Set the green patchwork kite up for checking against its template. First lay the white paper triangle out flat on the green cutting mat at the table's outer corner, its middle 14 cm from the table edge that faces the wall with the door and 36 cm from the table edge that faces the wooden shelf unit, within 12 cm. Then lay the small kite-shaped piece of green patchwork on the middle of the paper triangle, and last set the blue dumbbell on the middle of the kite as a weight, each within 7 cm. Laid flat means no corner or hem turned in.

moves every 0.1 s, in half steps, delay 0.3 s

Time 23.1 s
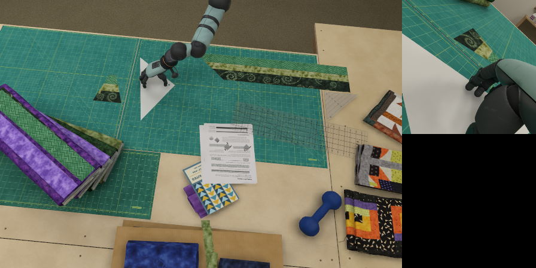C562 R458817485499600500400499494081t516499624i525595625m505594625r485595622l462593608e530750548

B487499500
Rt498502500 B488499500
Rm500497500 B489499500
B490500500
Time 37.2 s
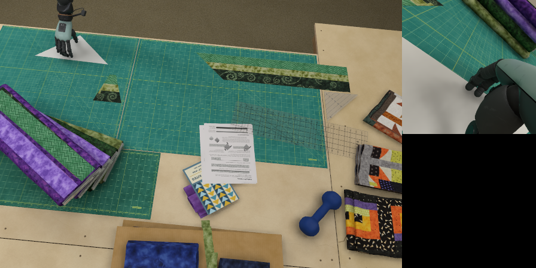C562 R353817536500600499484499401081t515499625i525595625m505595626r485595622l462593608e419742576

B501488500
B500488500
Rm500501500 B500489500
B500489500
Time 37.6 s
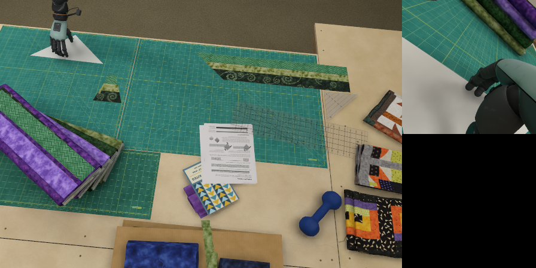C562 R347817536500600499484499401081t514499624i525595625m505596625r485595622l462593608e413742577

B500490500
B500490500
Rt500500501 B500491500
B500492500
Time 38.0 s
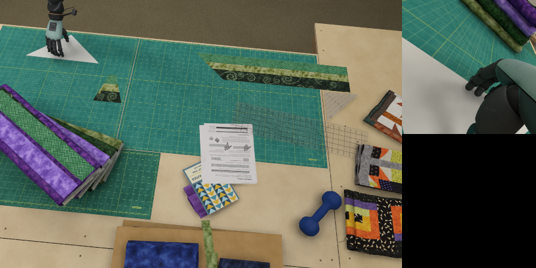C562 R342817536500600499484499401081t514499624i525595625m505596625r485595622l462593608e408742577

Rm500500501 B500493500
Rt499500500 B500493500
B500493499
B500494499
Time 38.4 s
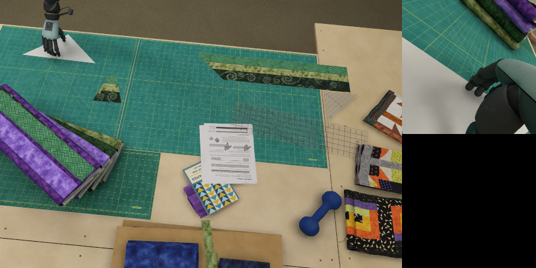C562 R338817537500600499484499401082t515499625i525595625m505596625r485595622l462593608e404742577

B500495500
B500496501
Rt498501499 B500496500
B500497500
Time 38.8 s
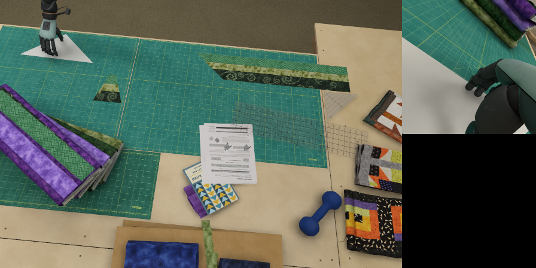C562 R335817537500600499484499401081t516499625i525595625m505595626r485595622l462593608e401742578

B500497500
Rm500500499
hold
hold
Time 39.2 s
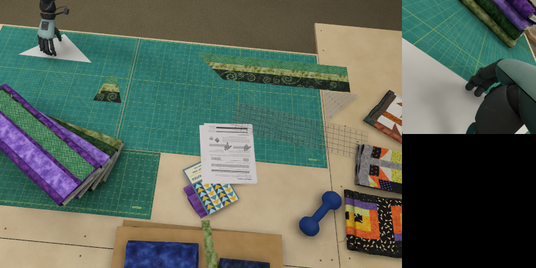C562 R333817537500600498484498401081t514499624i525595625m505595626r485595622l462593608e399742578

hold
R500494500t500500501m500499501
R500486500t501500501
R500480500
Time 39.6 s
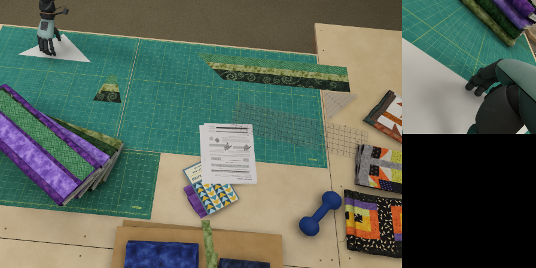C562 R332817537500600499484499401081t514499624i525595625m505596625r485595622l462593608e399742578

R501480502
R504480498
R504480495
R506482495
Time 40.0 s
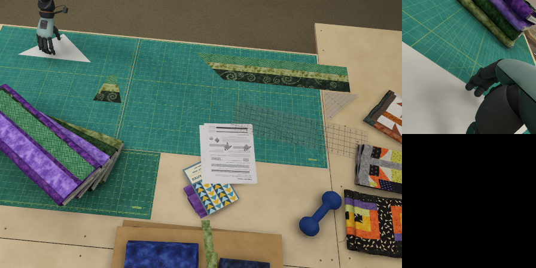C562 R333814537500600499484499401081t515499625i525595625m505595626r485595622l462593608e399742578

R507486496
R505492497
hold
hold
